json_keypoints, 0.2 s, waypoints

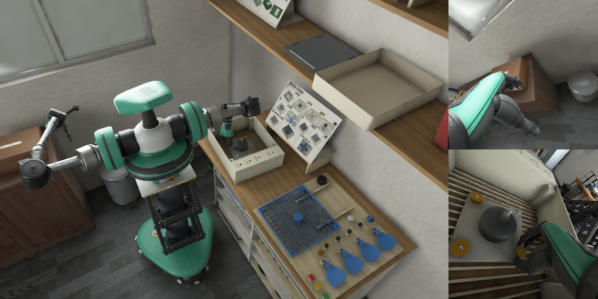R 169 -473 811, 1 0 -100, -90 43 -1, 24, tips 15 27 125, 24 65 126, 6 66 126, -9 40 66, -21 39 60. L 365 405 1095, 0 0 -100, -91 -42 0, 96, tips 15 12 123, 21 -106 124, 4 -106 125, -13 -107 122, -28 -104 102. Base. Camera -1059 148 2271, 60 -29 -74, -43 -90 -1
{"right": {"points": [167.2, -473.3, 931.3, 188.7, -482.4, 811.6, 149.1, -463.6, 811.1], "thumb": [15.0, 26.8, 124.6], "index": [23.8, 65.4, 125.8], "middle": [6.2, 65.8, 125.6], "ring": [-9.4, 40.3, 65.7], "little": [-21.3, 39.0, 59.7]}, "left": {"points": [365.2, 404.9, 1215.4, 313.0, 380.5, 1095.2, 418.0, 429.8, 1095.6], "thumb": [15.1, 12.0, 123.1], "index": [21.1, -105.7, 124.2], "middle": [4.0, -106.2, 125.3], "ring": [-12.5, -106.9, 121.5], "little": [-28.1, -104.4, 102.2]}, "base": [0.0, 0.0, 0.000]}

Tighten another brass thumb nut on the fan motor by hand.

{"right": {"points": [167.8, -472.5, 930.1, 185.8, -482.4, 810.3, 151.9, -463.8, 809.9], "thumb": [15.0, 29.3, 124.0], "index": [23.8, 63.4, 124.8], "middle": [6.2, 64.8, 124.6], "little": [-20.9, 39.1, 59.6]}, "left": {"points": [364.8, 405.0, 1215.8, 312.7, 381.0, 1095.5, 418.3, 429.1, 1096.1]}, "base": [0.4, 0.1, 0.001]}
